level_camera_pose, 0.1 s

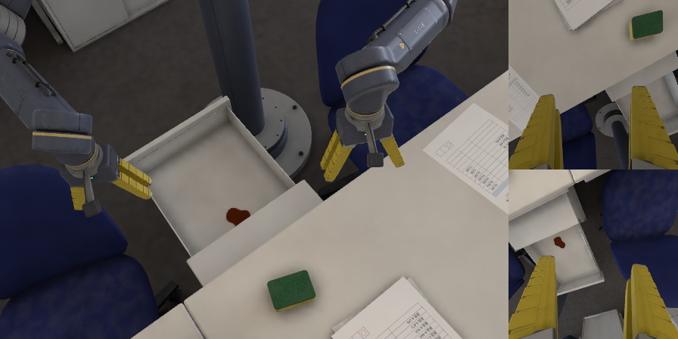R -375 835 425, 0 100 0, -99 0 -13, 110. L 134 835 465, 4 99 -16, -98 1 -18, 110. Camera 1751, -9 87 49, 99 10 0
R406709356500600500401500487110 L533709366504599484402501482110

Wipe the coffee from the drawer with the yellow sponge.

L522714358507596472402501479110
